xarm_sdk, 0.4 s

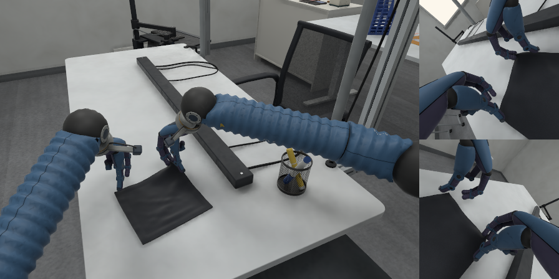R 965 -11 50, -5 -2 -100, 94 35 -6, 38, tips 15 15 144, 24 68 143, 6 69 143, -9 31 70. L 969 144 50, -5 2 -100, -92 40 5, 38, tips 15 -15 144, 24 -68 142, 6 -68 142, -9 -31 70. Camera 339 182 589, 74 -36 -57, -44 -90 0
right.set_servo_cartesian([965.0, -11.1, 49.9, -176.8, 0.0, 110.5])
right.set_gripper_position(280)
right.move_thumb(15.1, 15.3, 144.4)
right.move_index(23.7, 68.4, 142.7)
right.move_middle(6.2, 68.6, 142.9)
right.move_ring(-8.7, 31.4, 70.4)
left.set_servo_cartesian([969.3, 144.5, 50.1, 176.9, 0.1, -113.6])
left.set_gripper_position(281)
left.move_thumb(15.0, -14.8, 144.4)
left.move_index(24.1, -68.1, 142.4)
left.move_middle(5.9, -68.3, 141.7)
left.move_ring(-8.7, -31.4, 70.1)

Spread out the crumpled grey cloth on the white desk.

right.set_servo_cartesian([976.0, -10.6, 38.6, -177.2, 0.0, 114.6])
right.move_thumb(15.2, 15.0, 144.4)
right.move_index(23.6, 68.7, 142.8)
right.move_middle(6.2, 67.6, 141.9)
right.move_ring(-8.7, 31.2, 70.7)
left.set_servo_cartesian([968.2, 148.0, 38.8, 176.9, 0.0, -109.4])
left.set_gripper_position(283)
left.move_thumb(14.9, -14.9, 144.5)
left.move_index(23.4, -68.9, 141.6)
left.move_middle(6.2, -68.5, 141.4)
left.move_ring(-8.7, -31.3, 70.1)
